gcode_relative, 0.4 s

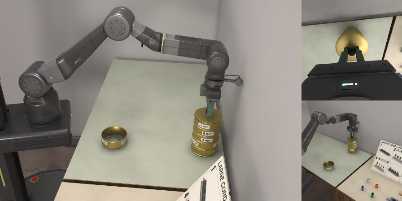R 701 -295 181, -1 0 -100, -29 -96 0, 23. Base. Camera 245 -1250 878, 19 82 -53, 98 -21 3

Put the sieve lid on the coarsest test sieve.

G91 G1 X-0.7 Y0.1 Z-3.9 A0.0 B0.0 C0.0 S0.1
